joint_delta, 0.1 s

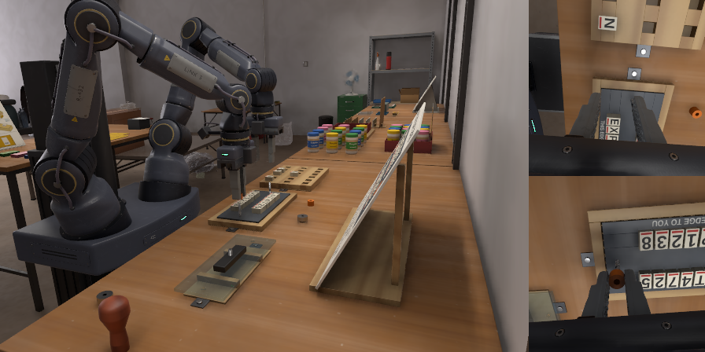R joints -28 32 6 103 -23 59 48, 399 -20 79, 0 0 -100, 0 100 0, 17. L joints 12 9 22 114 -26 63 -68, 372 216 112, 0 0 -100, 100 -2 0, 36. Torso joints 415. Base. Camera 798 -829 361, -37 89 -26, 93 37 -4

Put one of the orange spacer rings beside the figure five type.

R500507498505497488503492 B500500500
